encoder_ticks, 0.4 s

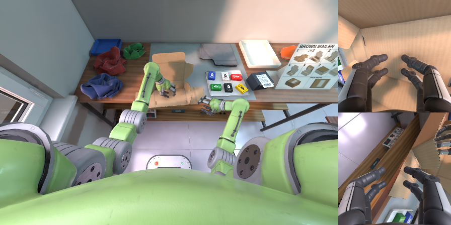R joints 29 -23 51 67 77 -105 -46, 501 -231 14, 45 55 -71, 45 55 71, 39, tips 18 -27 146, 18 28 147, -18 28 147, -18 -28 146. L joints -11 19 31 48 61 -112 -39, 586 -8 26, 1 -42 -91, -1 91 -42, 29, tips 18 22 146, 18 -23 147, -18 -23 147, -18 23 147. Torso joints 700. Base. Head 0 64. Camera 92 0 726, 44 0 -90, 0 -100 0
2378,1786,2634,2806,2924,857,1522,39,18,-27,146,18,28,147,-18,28,147,-18,-28,146,1918,2263,2402,2595,2739,769,1604,29,18,22,146,18,-23,147,-18,-23,147,-18,23,147,700,0,0,2048,2049,2776

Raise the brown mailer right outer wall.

2376,1793,2624,2800,2920,868,1513,40,18,-28,146,18,27,147,-18,27,146,-18,-27,146,1918,2261,2390,2594,2734,786,1590,41,18,33,150,18,-23,147,-18,-23,147,-18,25,147,700,0,0,2048,2048,2776
